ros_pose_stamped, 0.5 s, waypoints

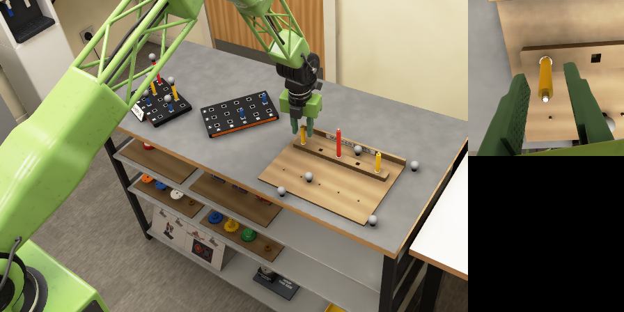R 941 -67 64, 0 0 -100, 19 -98 0, 36. Base. Camera 32 -697 1034, 51 53 -68, 61 -78 -15
pose: {position: {x: 0.9406, y: -0.0667, z: 0.0640}, orientation: {x: -0.996, y: -0.094, z: -0.001, w: 0.000}}
gripper: {position: 0.0358}
base: {forward: 0.0000, left: 0.0000, turn_left: 0.000}

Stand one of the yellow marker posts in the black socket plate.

pose: {position: {x: 0.9404, y: -0.0666, z: 0.0645}, orientation: {x: -0.996, y: -0.094, z: -0.001, w: 0.000}}
gripper: {position: 0.0000}
